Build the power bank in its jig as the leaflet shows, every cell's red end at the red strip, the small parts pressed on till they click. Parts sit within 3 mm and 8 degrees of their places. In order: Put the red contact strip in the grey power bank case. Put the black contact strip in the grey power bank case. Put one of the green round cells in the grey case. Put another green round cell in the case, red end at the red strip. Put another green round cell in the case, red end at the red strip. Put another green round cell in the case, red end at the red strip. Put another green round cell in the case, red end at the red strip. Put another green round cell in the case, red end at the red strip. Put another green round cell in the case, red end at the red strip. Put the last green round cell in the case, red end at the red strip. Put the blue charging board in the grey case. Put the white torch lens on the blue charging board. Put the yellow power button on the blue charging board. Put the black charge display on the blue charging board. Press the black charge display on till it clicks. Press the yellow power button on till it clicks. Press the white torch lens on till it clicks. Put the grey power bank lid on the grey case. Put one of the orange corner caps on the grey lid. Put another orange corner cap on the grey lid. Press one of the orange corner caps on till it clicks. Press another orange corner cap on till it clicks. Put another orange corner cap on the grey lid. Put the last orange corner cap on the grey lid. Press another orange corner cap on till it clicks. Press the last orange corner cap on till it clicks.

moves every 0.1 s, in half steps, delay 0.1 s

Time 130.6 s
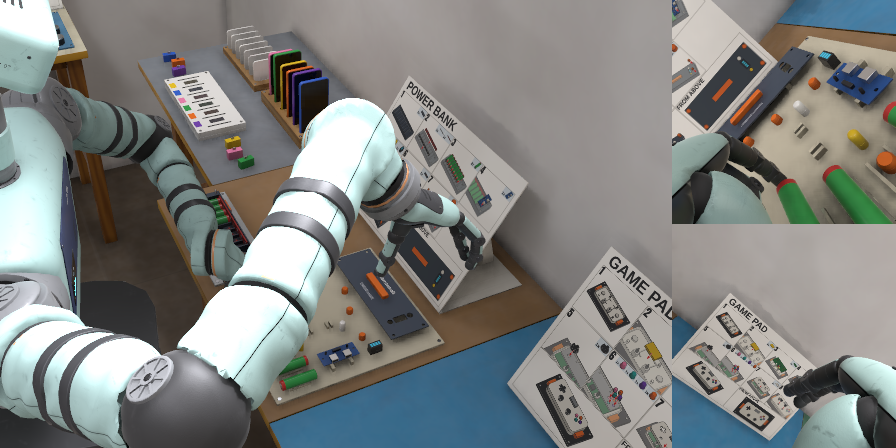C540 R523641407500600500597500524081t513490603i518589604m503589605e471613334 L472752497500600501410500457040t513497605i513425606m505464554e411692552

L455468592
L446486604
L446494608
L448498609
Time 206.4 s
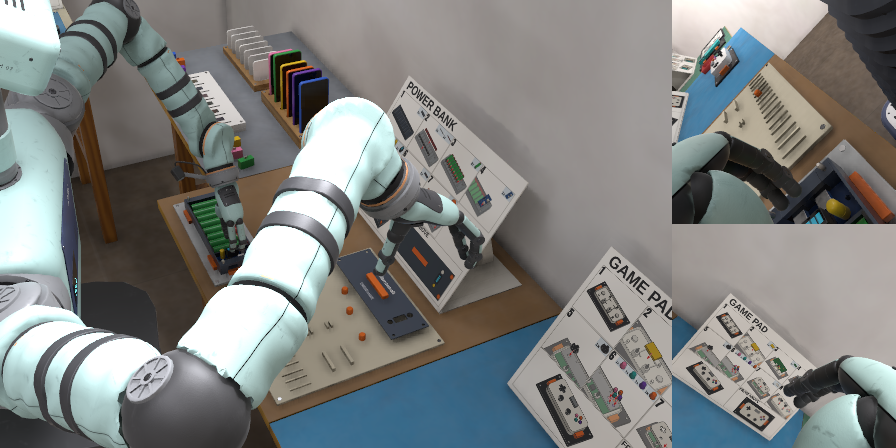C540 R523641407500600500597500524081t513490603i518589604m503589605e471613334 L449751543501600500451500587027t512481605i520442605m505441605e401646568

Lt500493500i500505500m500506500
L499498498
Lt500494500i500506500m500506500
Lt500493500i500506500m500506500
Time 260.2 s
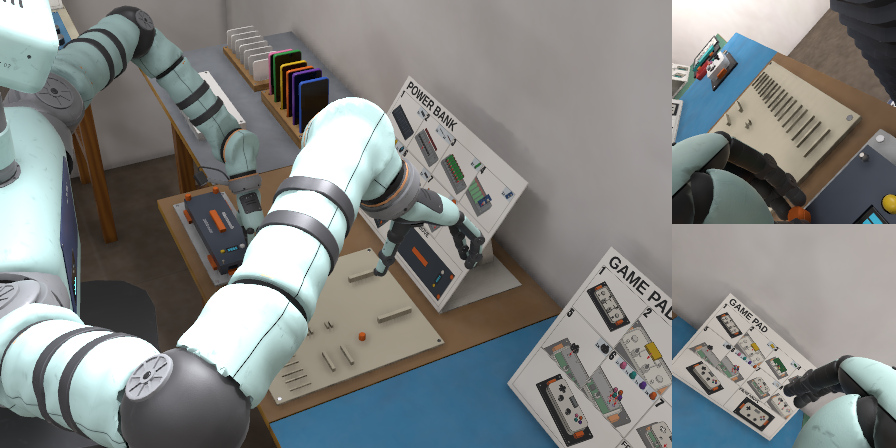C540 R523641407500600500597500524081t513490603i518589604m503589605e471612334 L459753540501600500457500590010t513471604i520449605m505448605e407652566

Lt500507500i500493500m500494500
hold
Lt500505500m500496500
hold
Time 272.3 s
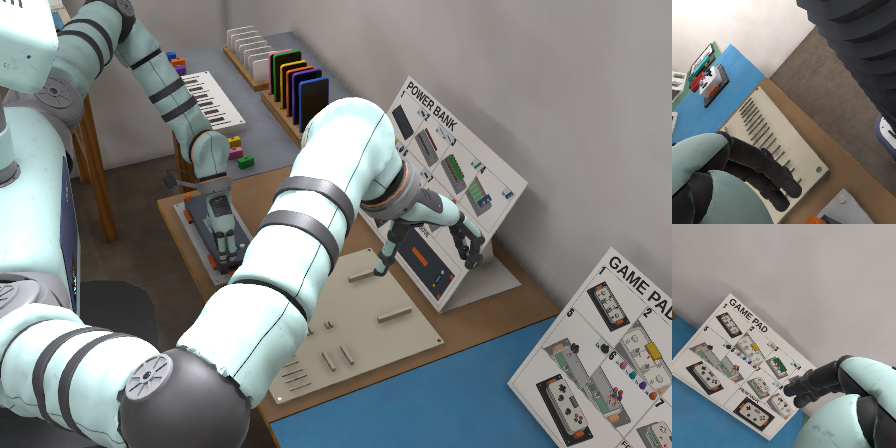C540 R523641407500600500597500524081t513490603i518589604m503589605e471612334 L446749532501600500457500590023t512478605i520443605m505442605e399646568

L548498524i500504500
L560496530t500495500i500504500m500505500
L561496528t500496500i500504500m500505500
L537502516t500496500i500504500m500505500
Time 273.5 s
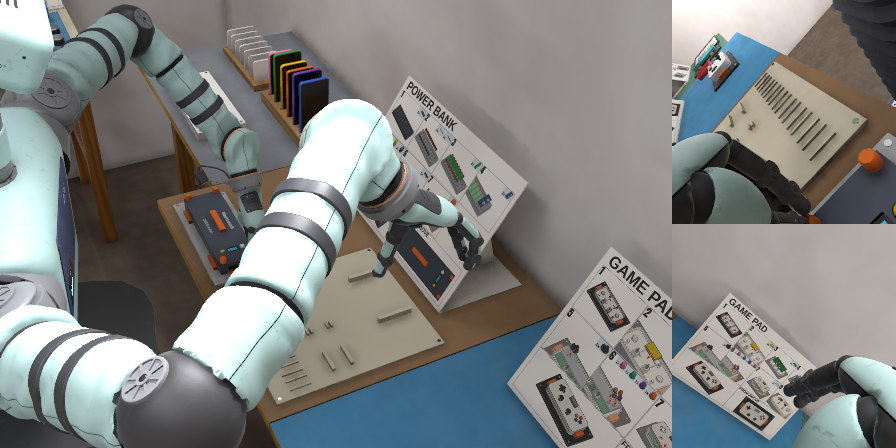C540 R523641407500600500597500524081t513490603i518589604m503589605e471612334 L460751539501600501457500590000t512467605i519457604m506456605e408651566

L494484494
L472482483t501492497i500500501m500502499
L446486473t501495498i499500500
L433492466t501494498i499502499m500502499
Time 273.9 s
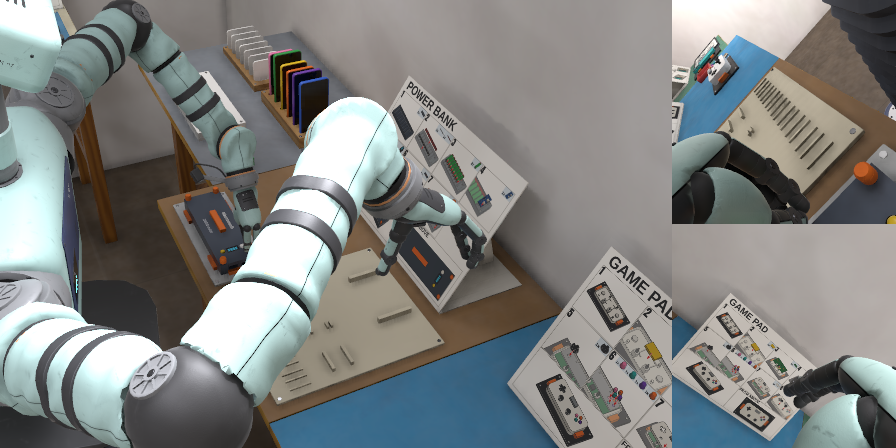C540 R523641407500600500597500524081t513490603i518589604m503589605e471612334 L455749536501600500457500590000t513463604i520456605m505457604e403647567

L434496468t501493498m500503499
L460502481
L487510493
L502514499t501493497i500503499
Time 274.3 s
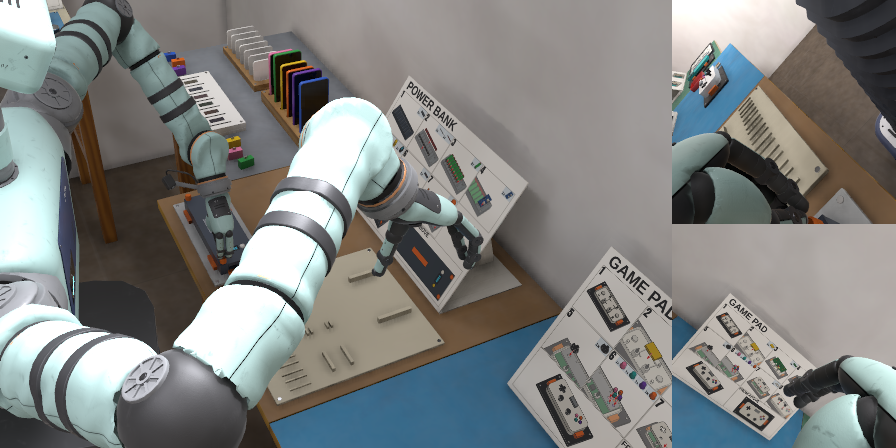C540 R522641407500600500597500524081t513490603i518589604m503589605e471612334 L445750532501600500457500590000t513463604i519456605m505457605e399647568

L502514499
L499514498
L499516498
hold
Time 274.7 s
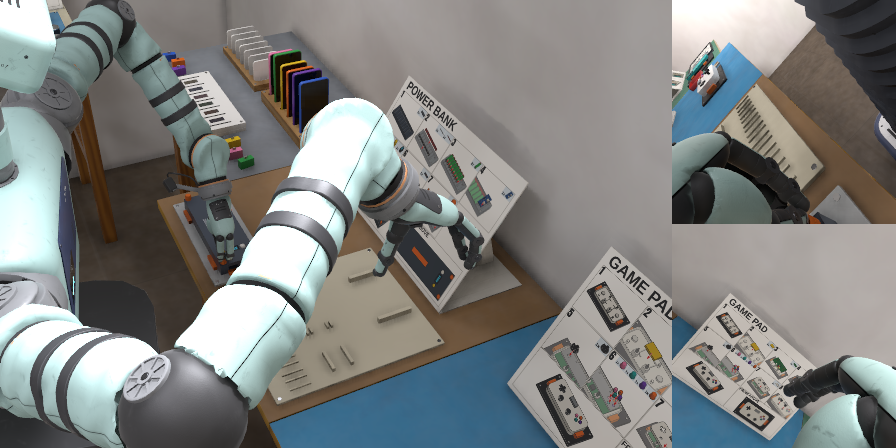C540 R522641407500600500597500524081t513490603i518589604m503589605e471612334 L446751532501600500457500590000t514463603i520456605m505458604e399648568

L499514498
L499500498
L499486498
L499484498
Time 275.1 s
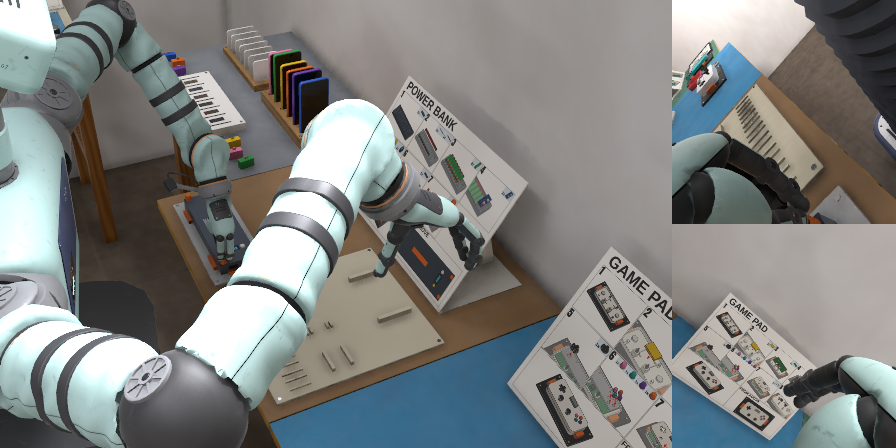C540 R523641407500600500597500524081t513490603i518589604m503589605e471613334 L446750532500600500457500590000t513463603i520456605m505458604e399647568

L497488499
L496492497
hold
hold
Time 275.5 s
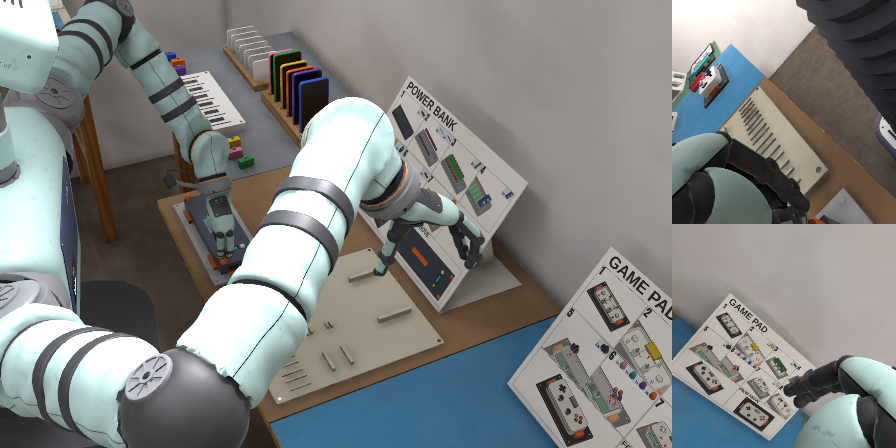C540 R523641407500600500597500524081t513490603i518589604m503589605e471612334 L446749532501600500457500590000t513463603i520456605m505458604e398646568

hold
L497476495i499502499
L493452488t500502500i500495501m500495501
L486438471t500518502i502483502m501483502
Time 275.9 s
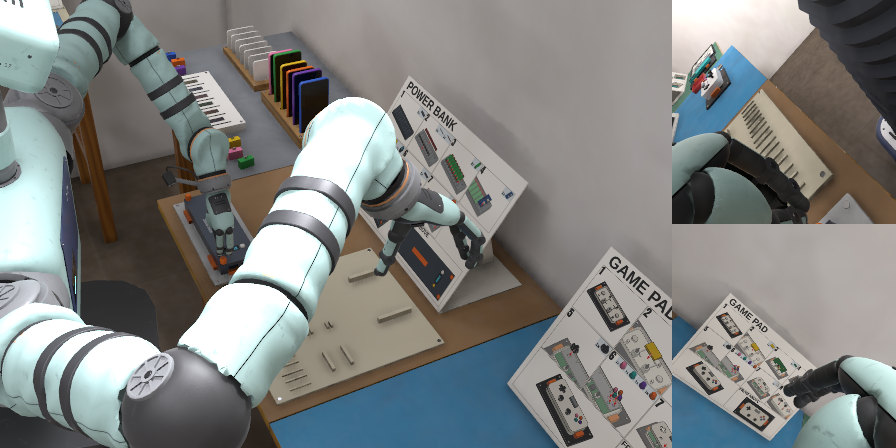C540 R523641407500600500597500524081t513490603i518589604m503589605e471612334 L445744531501600500457500590000t513463603i520455605m505457605e397642568

L479434454t500529502i502476501m501474501
L475438443t500527501i500482500m500480500
L472446438i499486499m499485499
L474458446e482482496
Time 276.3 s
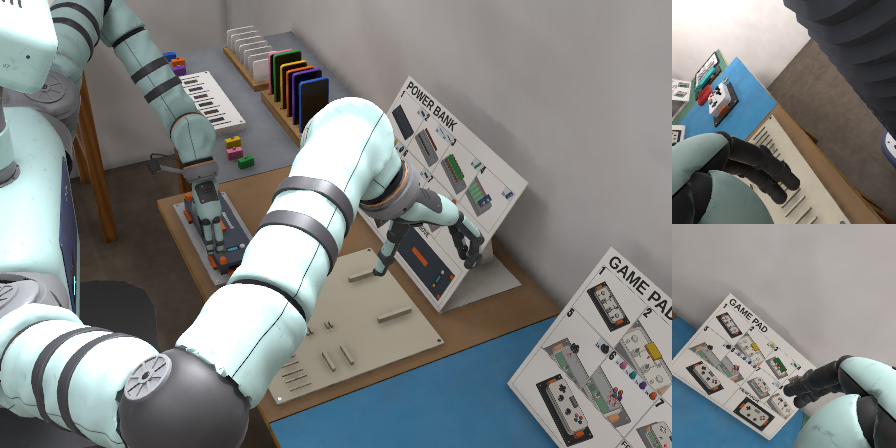C540 R523641407500600500597500524081t513490603i518589604m503589605e471612334 L440731520501600501457500590046t513491605i521432606m506432606e391633567

L479468459e485492497
L487482477e488498500
hold
hold
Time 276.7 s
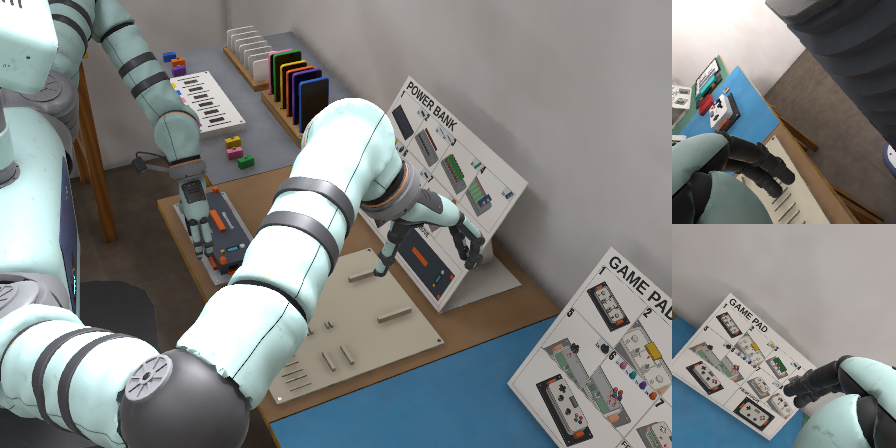C540 R523641407500600500597500524081t513490603i518589604m503589605e471613334 L438727514501600500457500590053t513493605i520428605m505428605e388632566

hold
hold
hold
hold
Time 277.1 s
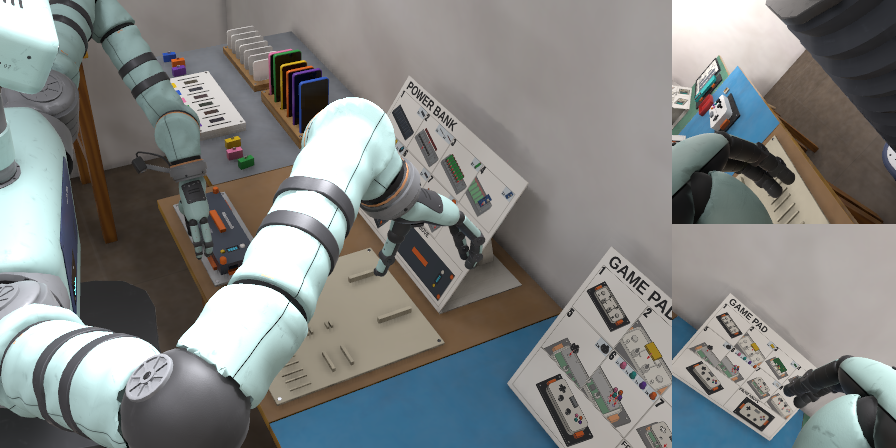C540 R523641407500600500597500524081t513490603i518589604m503589605e471612334 L438727514501600500457500590053t513493605i520428605m505428605e388632566

hold
L499496498
hold
hold
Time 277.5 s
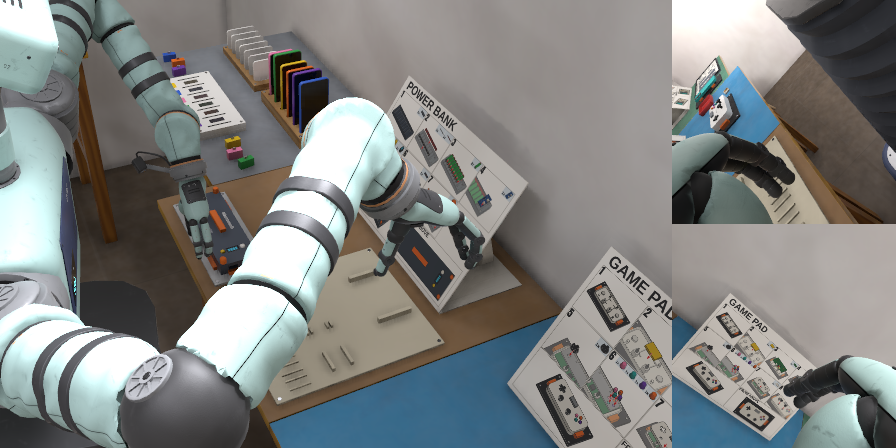C540 R523641407500600500597500524081t513490603i518589604m503589605e471612334 L438727514501600500457500590053t513493605i520428605m505428605e388632566

hold
hold
hold
hold
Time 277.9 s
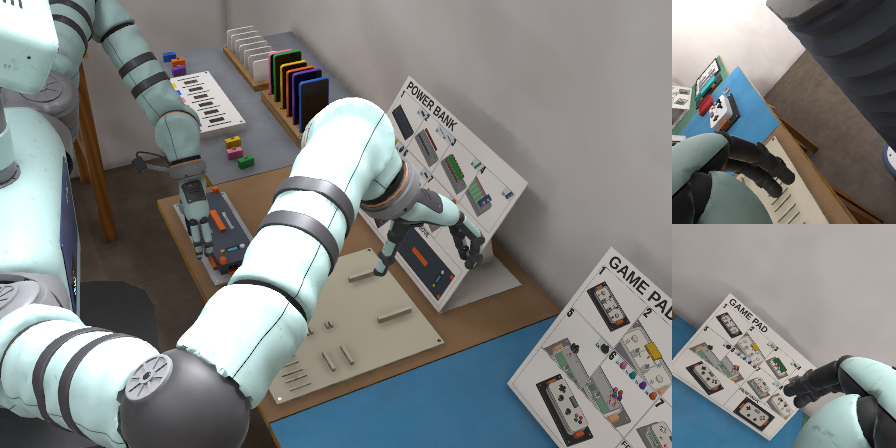C540 R523641407500600500597500524081t513490603i518589604m503589605e471612334 L438727514501600500457500590053t513493605i520428605m505428605e388632566

done
